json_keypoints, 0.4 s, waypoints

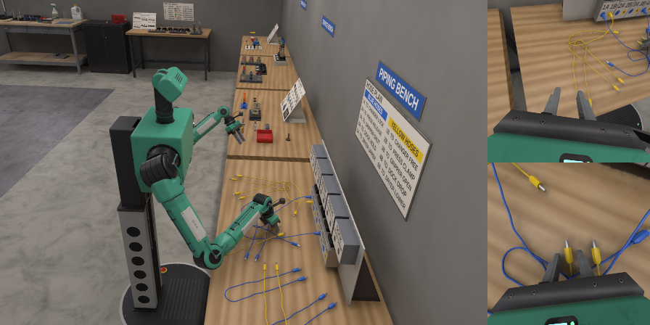R 565 -9 16, 36 22 -91, 54 -84 1, 33. L 383 552 218, 56 -27 -79, -44 -90 0, 33. Base. Camera 387 -1402 1184, 1 87 -50, 100 1 3
{"right": {"points": [521.6, -36.2, 124.6, 550.7, 12.9, 15.8, 579.0, -31.4, 16.0]}, "left": {"points": [316.5, 584.6, 311.8, 371.7, 528.4, 217.5, 394.8, 575.9, 217.5]}, "base": [0.0, 0.0, 0.000]}

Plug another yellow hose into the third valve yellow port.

{"right": {"points": [521.4, -36.3, 122.9, 559.4, -0.9, 14.2, 570.1, -17.8, 14.3]}, "left": {"points": [316.6, 584.6, 311.8, 371.9, 528.4, 217.5, 394.9, 575.9, 217.5]}, "base": [0.1, 0.0, 0.000]}
